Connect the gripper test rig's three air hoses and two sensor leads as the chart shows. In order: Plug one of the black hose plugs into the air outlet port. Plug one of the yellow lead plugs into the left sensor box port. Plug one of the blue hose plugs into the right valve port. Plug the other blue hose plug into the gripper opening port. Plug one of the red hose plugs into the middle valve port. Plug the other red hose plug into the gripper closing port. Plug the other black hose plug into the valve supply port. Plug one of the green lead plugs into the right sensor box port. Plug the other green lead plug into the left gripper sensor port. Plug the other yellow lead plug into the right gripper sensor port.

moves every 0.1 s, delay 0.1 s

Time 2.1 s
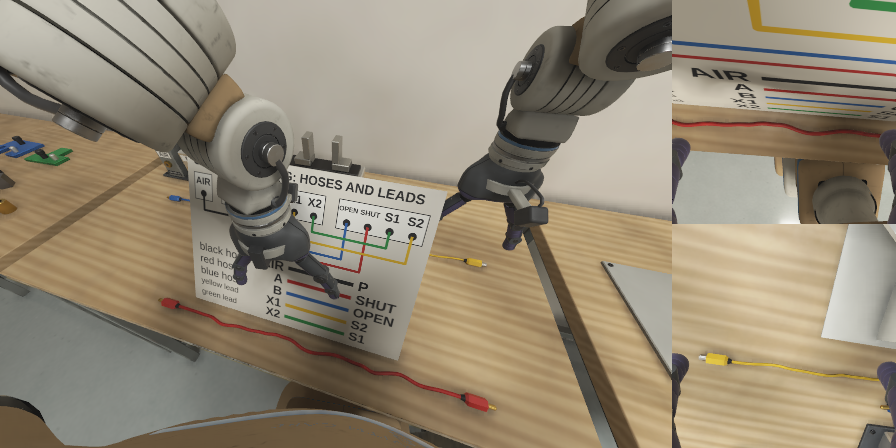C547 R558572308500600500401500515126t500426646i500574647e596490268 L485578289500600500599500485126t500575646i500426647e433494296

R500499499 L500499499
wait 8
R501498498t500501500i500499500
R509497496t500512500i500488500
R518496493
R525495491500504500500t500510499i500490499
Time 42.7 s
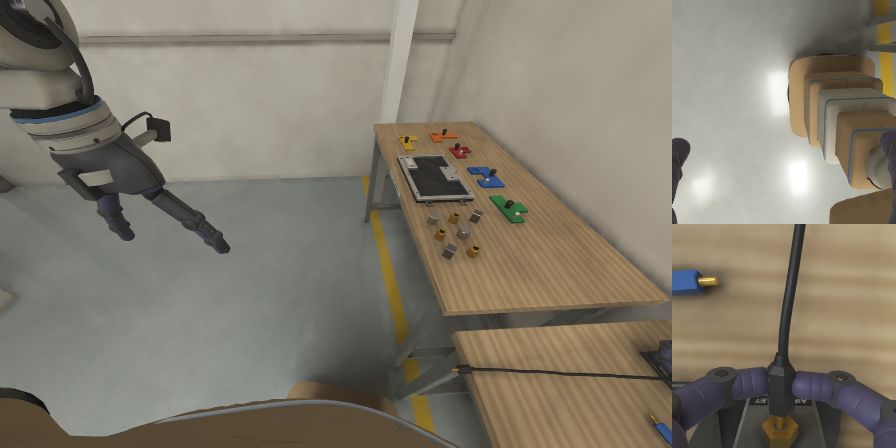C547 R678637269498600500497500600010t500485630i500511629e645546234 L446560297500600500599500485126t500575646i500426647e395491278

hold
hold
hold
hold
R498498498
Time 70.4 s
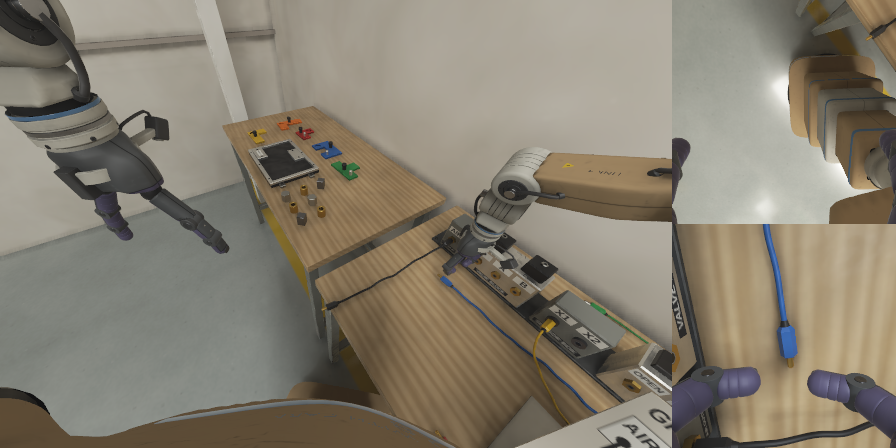C547 R586631329500600499412500452028t500477630i500522631e605533284 L446560297500600500599500485126t500575646i500426647e396490277

R500526499
R500515499
R500505499501500500500
R501499498
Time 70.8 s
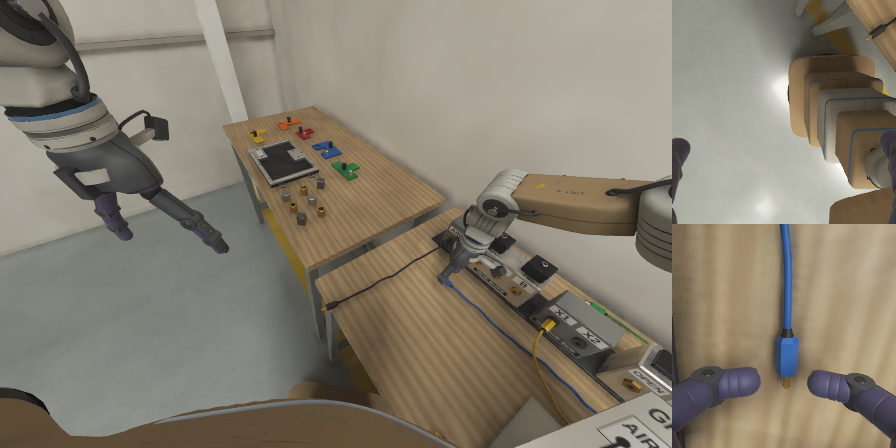C547 R585640330500600500418500443028t500477630i500522631e601540286 L446560297500600500599500485126t500575646i500426647e396490277

hold
R500499498
R499506498500499500500
R498512498500497500500
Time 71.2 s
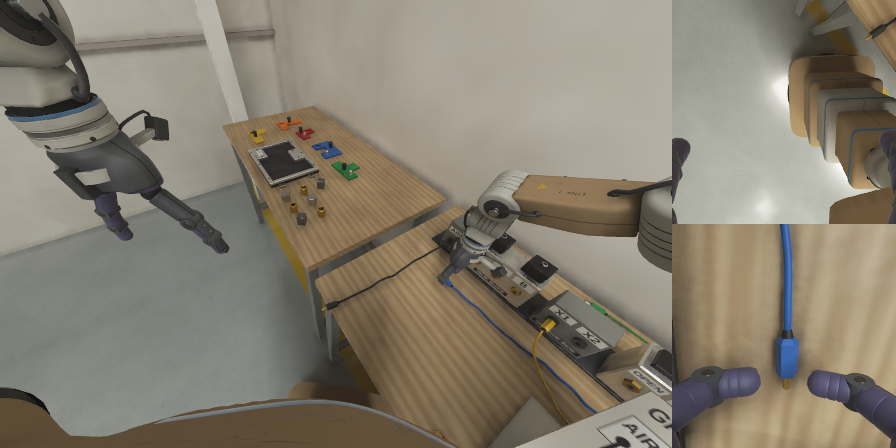C547 R585641329500600500418500443028t500477630i500522631e602540286 L446560297500600500599500485126t500575646i500426647e396490277

R499515498
R499515498500498500500
R500511498
R500507498
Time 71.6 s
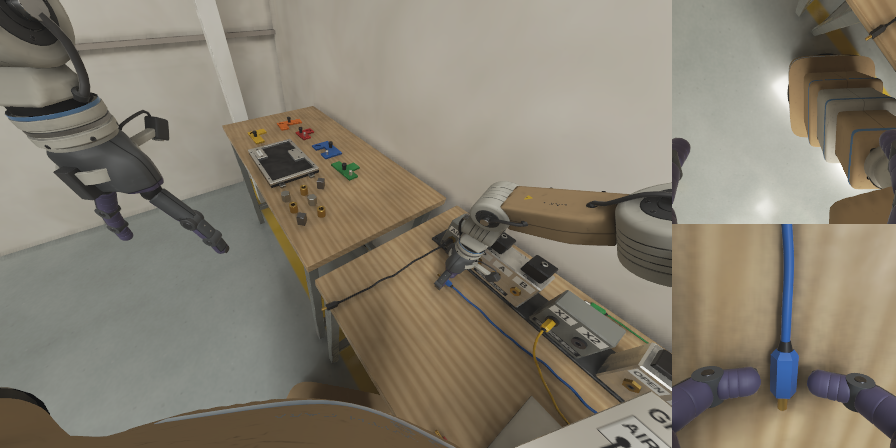C547 R585648329500600499420500440028t500477630i500522631e599545286 L446560297500600500599500485126t500575646i500426647e396490277

R500504499
R501503499
hold
hold
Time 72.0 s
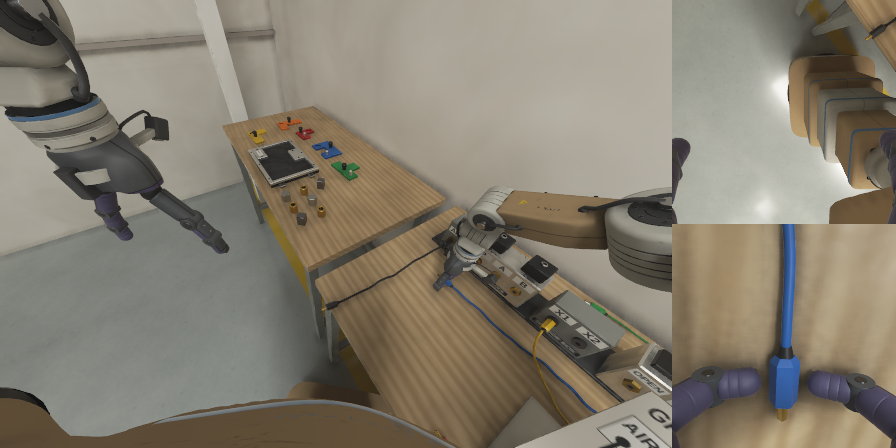C547 R585649329500600500420500440028t500478630i500522630e598547287 L446560297500600500599500485126t500575646i500426647e396490277

Rt500505500i500496500
hold
Ri500496501
Rt500502501i500496501
Rt500502501i500496501
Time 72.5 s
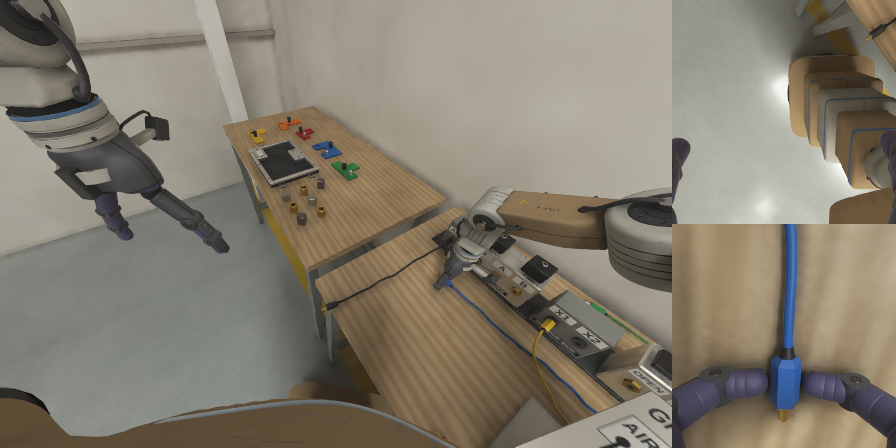C547 R585650329500600500420500440020t500482629i500519630e598547286 L446560297500600500599500485126t500575646i500426647e396490277

Ri500496500
Rt500503500i500495500
Rt500502498i500495497
R500500497t500510494i500484490
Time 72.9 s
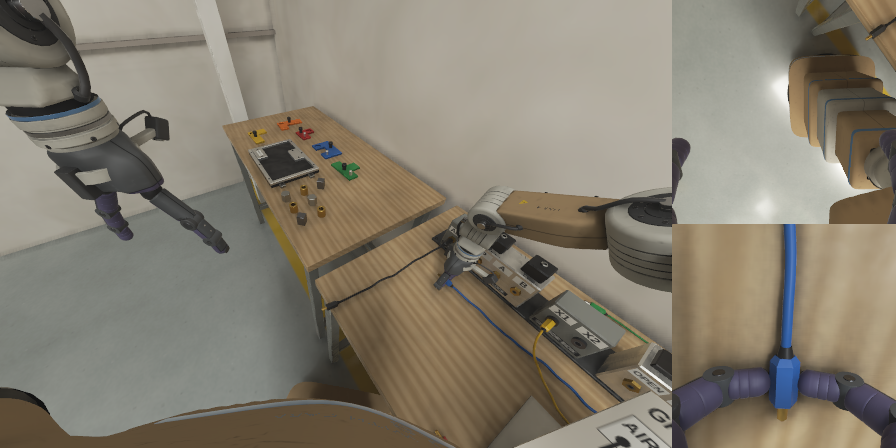C547 R585649330500600500420500440015t500484630i500516630e598547287 L446560297500600500599500485126t500575646i500426647e396490277

Rt500516489i500475482
Rt500518488i500474481
Rt500519488i500475485
Ri500476486
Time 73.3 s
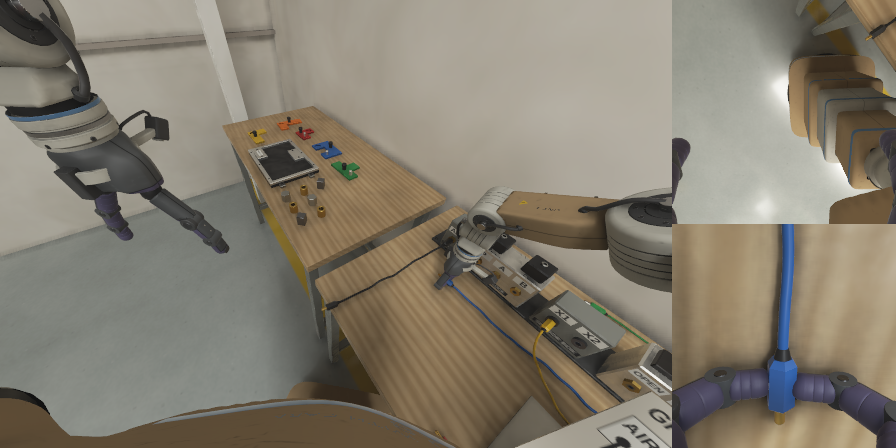C547 R585650329500600500420500440010t500485629i500511627e599547286 L446560297500600500599500485126t500575646i500426647e396490277

hold
Rt500519487
R500498498
R500488499
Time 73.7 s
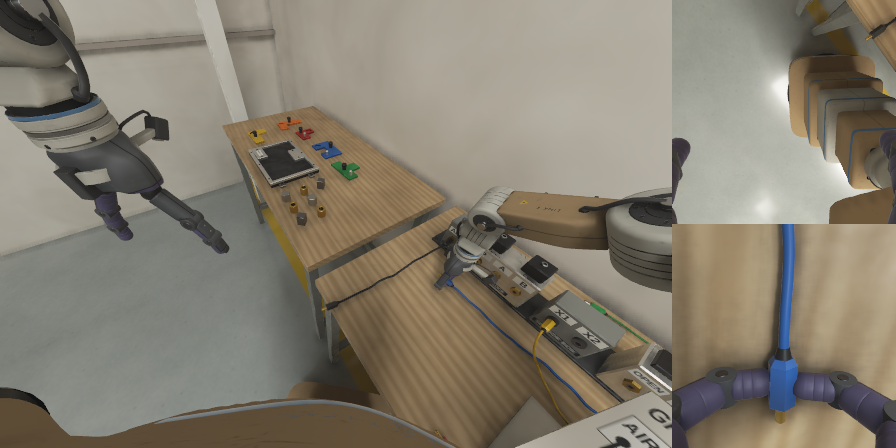C547 R585650329500600500420500440010t500485629i500512628e599547286 L446560297500600500599500485126t500575646i500426647e396490277

R501477499501502500500
R501472498501510500500
R502472497500518500500
R504475496499524501500
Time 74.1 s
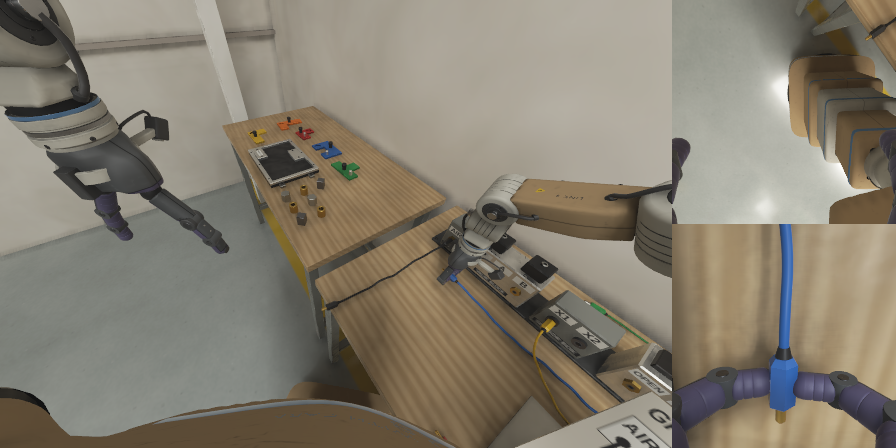C547 R585641329501600501414501449010t500486630i500512628e602542286 L446560297500600500599500485126t500575646i500426647e396490277

R508480493499527501500
R511484489500528500500
R514487486500529500500t500519485
R515491484499529500500
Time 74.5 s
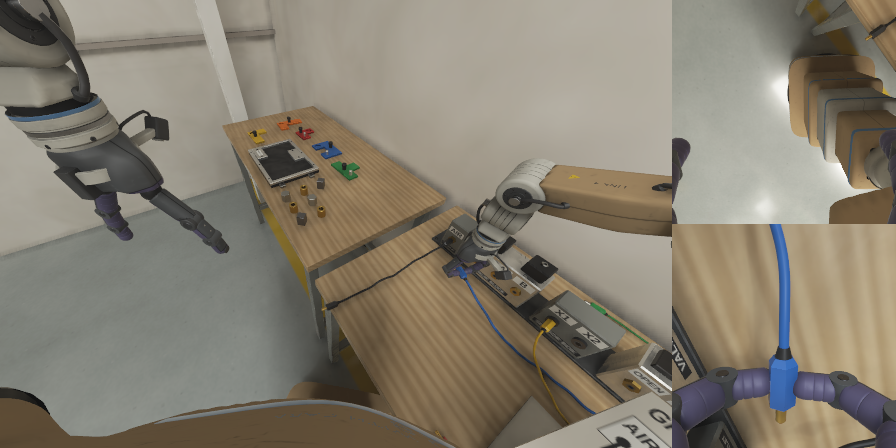C547 R589633326500600501401500486010t500486630i500512628e608538283 L446560297500600500599500485126t500575646i500426647e396490277

R516494484499529500500
R516497484500528500500
R516498484500528500500
R517499484500529500500e515498487
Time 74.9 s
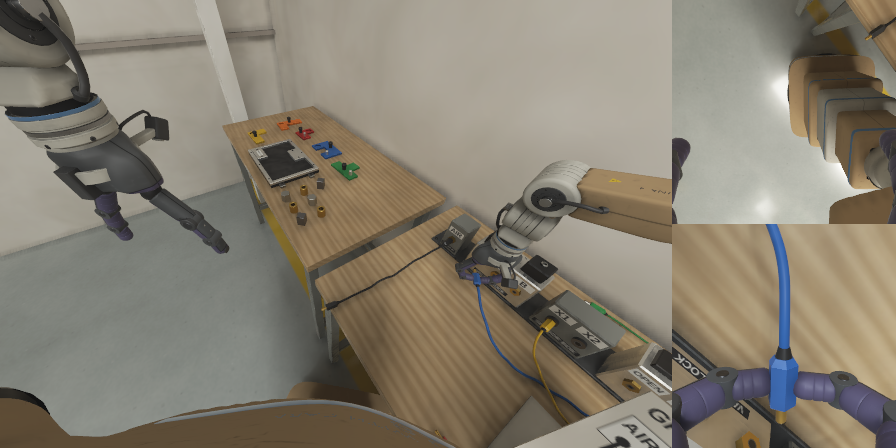C547 R596631320500600501404500528010t500486629i500512628e617539277 L446560297500600500599500485126t500575646i500426647e396490277

R517499484499529501500e514498487
R516499484499528501500e514501489
R516500484499528500500e513504487
R517501485500528500500e513504487 Le501498502
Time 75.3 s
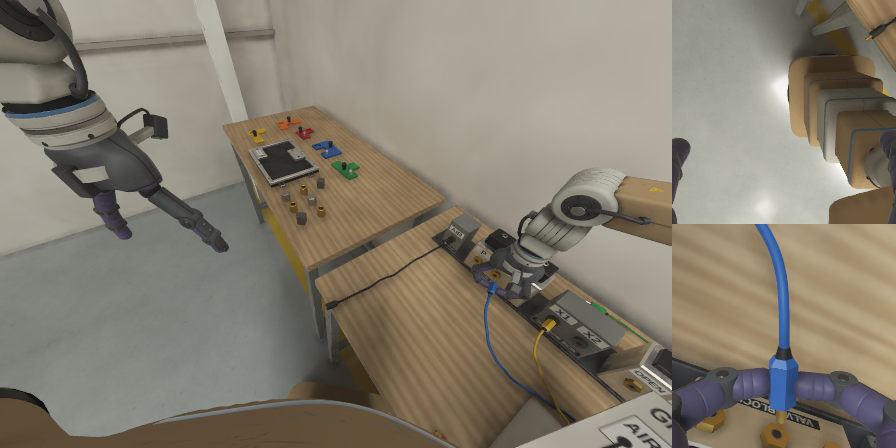C547 R603630314500600500424500565010t500486629i500512628e624537272 L446559297500600500599500485126t500575646i500426647e396490277

R518503487500526500500
R516509492500517500500
R513515497
R507509500
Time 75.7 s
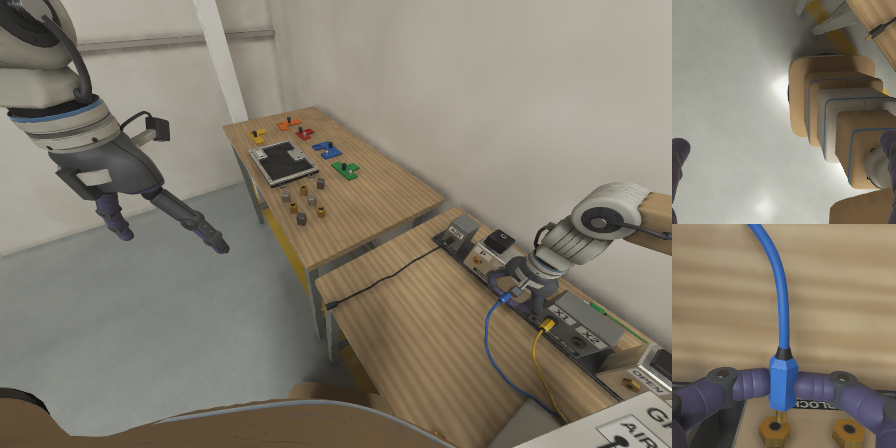C547 R610635310500600500448500585010t500486629i500512628e629541266 L446560297500600500599500485126t500575646i500426647e395490278

R502503500t500519485i500476486
hold
hold
R500498499
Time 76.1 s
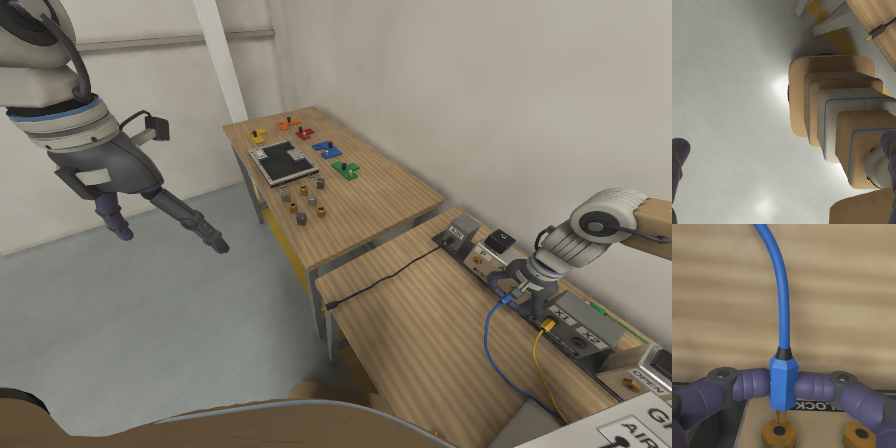C547 R611637310500600500447500585009t500486629i500512628e629542266 L446560297500600500599500485126t500575646i500426647e395490277

R502498500
R503498501
R503498501
R503498501
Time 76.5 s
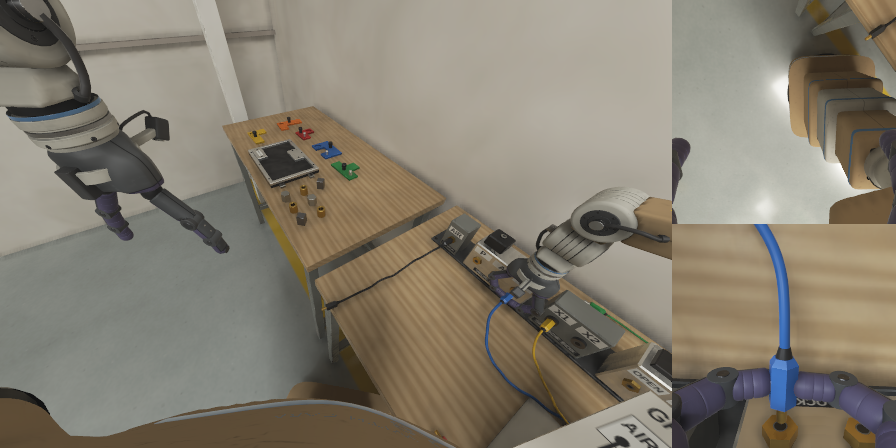C547 R612637311500600500447500585009t500486629i500512628e629542266 L446560297500600500599500485126t500575646i500426647e395490277

R503499501
R503499501
R503498501
R503498501
